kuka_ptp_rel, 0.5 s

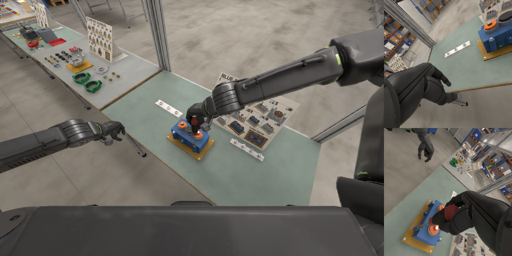R joints 117 31 -124 128 60 -39 66, 414 -13 1144, -2 -3 -100, 68 74 -3, 23, tips 13 21 104, 20 57 105, 4 56 105, -8 33 49, -18 33 44. L joints 44 87 -71 127 42 -42 50, 421 324 1043, 0 0 -100, -99 17 0, 10, tips 13 -24 105, 13 -56 106, 5 -37 62, -9 -34 55, -18 -33 50. Torso joints 892. Base. Head 0 56. Camera 123 2 1550, 56 0 -83, 0 -100 0

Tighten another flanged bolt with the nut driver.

R: PTP_REL {A1 -1.19, A2 -7.25, A3 2.85, A4 0.47, A5 1.09, A6 -18.93, A7 26.29}
R: GRIP(8.0)
R: SET_thumb({thumb_x -0.1, thumb_y -2.0, thumb_z 0.0})
R: SET_middle({middle_x 0.9, middle_y 1.2, middle_z 0.2})
R: SET_ring({ring_x -1.0, ring_y 0.8, ring_z -0.7})
R: SET_little({little_x -0.3, little_y 0.9, little_z -1.1})
L: PTP_REL {A1 -0.15, A2 -0.07, A3 -0.11, A4 0.16, A5 -0.58, A6 -0.05, A7 0.45}
L: GRIP(9.6)
SET_torso({t1 1.6})
